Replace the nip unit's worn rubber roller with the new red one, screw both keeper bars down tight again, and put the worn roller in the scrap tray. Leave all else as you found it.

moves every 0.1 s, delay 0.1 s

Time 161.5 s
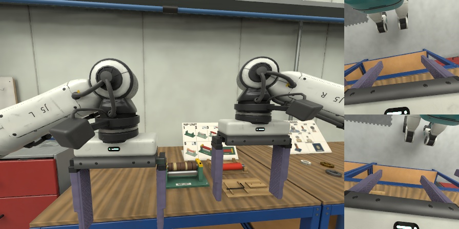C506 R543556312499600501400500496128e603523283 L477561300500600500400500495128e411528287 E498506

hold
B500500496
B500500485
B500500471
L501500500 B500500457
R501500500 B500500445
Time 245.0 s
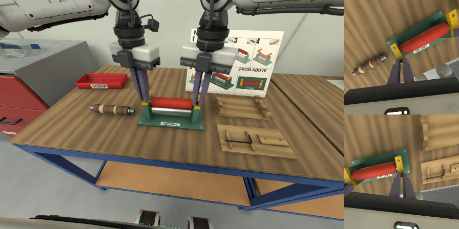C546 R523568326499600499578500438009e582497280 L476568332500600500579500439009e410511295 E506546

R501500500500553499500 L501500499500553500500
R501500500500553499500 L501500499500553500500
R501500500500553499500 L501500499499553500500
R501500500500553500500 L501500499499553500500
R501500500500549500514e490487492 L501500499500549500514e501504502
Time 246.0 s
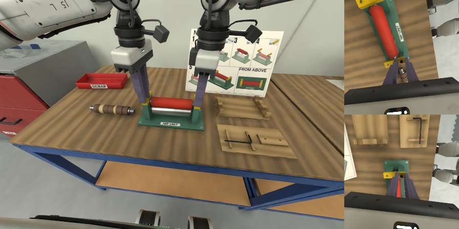C546 R523568326499600499491499400017e578491276 L476568331499600500492500400017e410514297 E506546

R500501500500447500500 L500500500500447499500
R500500500501447500500 L500500500500447500500e499491496
R500500500500447500500 L500500500500447500500
R500500500500447500500 L500500500500447500500
R499501500500447500500 L499500500500447500500
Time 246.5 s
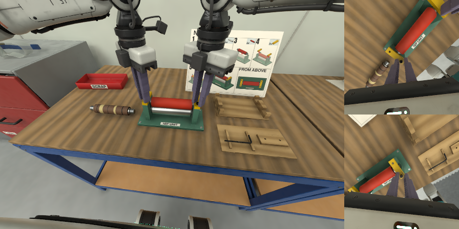C546 R524568326500600498580499440017e582498280 L476568332500600499581500441017e411510295 E506546

R500500500500447500500e504509504 L500499500500447500500e501490495
R500500500500448500500 L500500500500447500500
R500500500500448500500 L500500500500447500500
R500500500500447500500 L500500500500448500500
R500500500500447500500 L501500500500448500500
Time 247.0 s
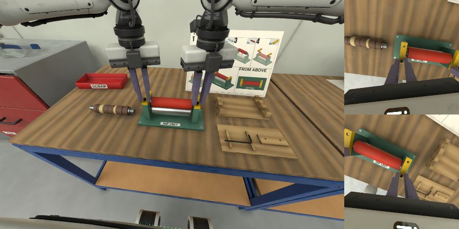C546 R524568327501600499593499536017e584503283 L476568332501600500593500538017e411506293 E506546

R500500500500447500500e502508503 L501500500500447500500e503488495
R500500500500447500500 L500500500500447500500
R500500500500447500500 L500499500500447500500
R500500500500447500500 L500500500500447500500
R500500500500451500483 L500500500500451500483
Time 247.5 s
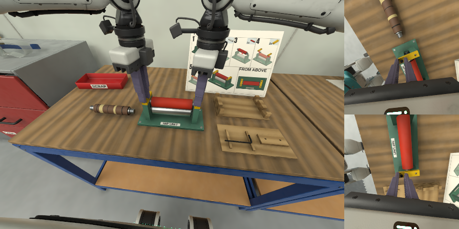C546 R523568327501600501518499598017e585509285 L476567332501600501517499599017e412500291 E506546

R500500500500468500500 L500500499500468500500
R500500500499486500500 L499500500500486500500
R500500500500496500500
L499500499499499500500
R500500500500500500500
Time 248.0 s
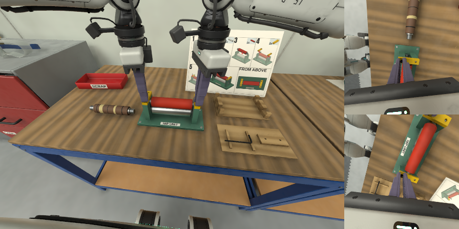C546 R523568327501600501487499599009e586510286 L475567332501600501486499599009e413498290 E506546

hold
hold
hold
R500500500500523500500e500493497 L500500499500523501500
R499500500500545500500 L500500499500546501500
R499500500500552500500 L500500499500553500500
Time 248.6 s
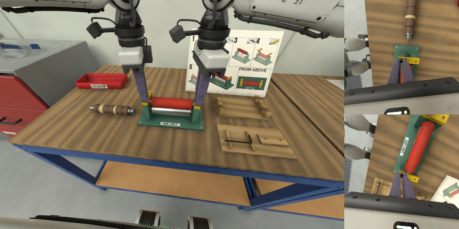C546 R523568327501600500511500599008e585508285 L475568332500600501509499600009e413500291 E506546

R499500500500553500500 L500500499499553500500e497509504
R499500500500553500500 L500500499499553500500
R499500501501552500500 L500500500500553500500
R500500501501553500500e497488495 L500500500500553500500
R500500501500553500500 L500500500500553500500
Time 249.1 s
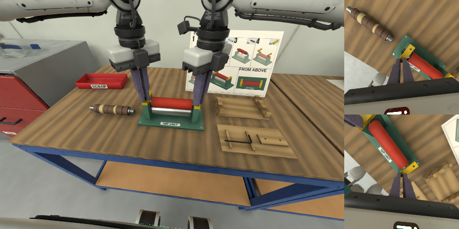C546 R523568327501600499590500544008e584503283 L476568332500600500590500544009e411506294 E506546

R500500501500553500500 L500501500499553499500
R500500501501553499500 L500501500499553500500e499507503
R500500501501553499500 L501501500500553500500
R501500501500553500500 L501501500500553500500
R501500501500553500500e494487493 L501501500500553499500
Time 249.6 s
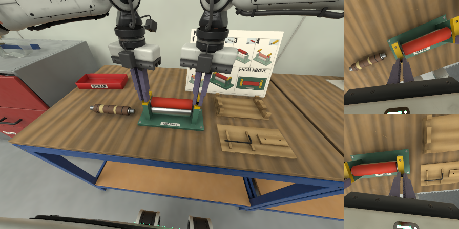C546 R523568326500600499584499446008e582498280 L476568332500600500585500447009e411510296 E506546

R501500501500553499500 L501500500500553499500
R501500501500552499500 L501501500500553500500
R501500500500552500500 L501501499499553500500e500505502
R501500500500553500500 L502501499499553500500
R501500500500550499514 L502501499499549500514
